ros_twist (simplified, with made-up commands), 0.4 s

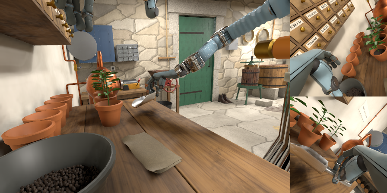R 601 -113 77, 21 -2 -98, 97 -11 21, 12, tips 16 74 126, 26 101 128, 6 104 128, -11 105 122, -28 97 106. L 476 363 308, 0 0 -100, -100 0 0, 108, tips 16 -23 126, 25 -155 127, 6 -155 127, -11 -156 122, -28 -156 103. Camera 322 582 228, 42 -88 -22, -91 -42 -5

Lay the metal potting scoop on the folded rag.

right_twist: {linear: {x: -0.088, y: 0.194, z: 0.000}, angular: {x: 0.02, y: -0.07, z: 0.66}}
right_gripper: {position: 0.000}
right_thumb: {thumb_x: 0.000, thumb_y: 0.000, thumb_z: 0.000}
right_index: {index_x: 0.000, index_y: 0.000, index_z: 0.000}
right_middle: {middle_x: 0.000, middle_y: 0.000, middle_z: 0.000}
right_ring: {ring_x: 0.000, ring_y: 0.000, ring_z: 0.000}
right_little: {little_x: 0.000, little_y: 0.000, little_z: 0.000}
left_twist: {linear: {x: 0.000, y: 0.000, z: 0.000}, angular: {x: 0.00, y: 0.00, z: 0.00}}
left_gripper: {position: 0.108}
left_thumb: {thumb_x: 0.000, thumb_y: 0.000, thumb_z: 0.000}
left_index: {index_x: 0.000, index_y: 0.000, index_z: 0.000}
left_middle: {middle_x: 0.000, middle_y: 0.000, middle_z: 0.000}
left_ring: {ring_x: 0.000, ring_y: 0.000, ring_z: 0.000}
left_little: {little_x: 0.000, little_y: 0.000, little_z: 0.000}
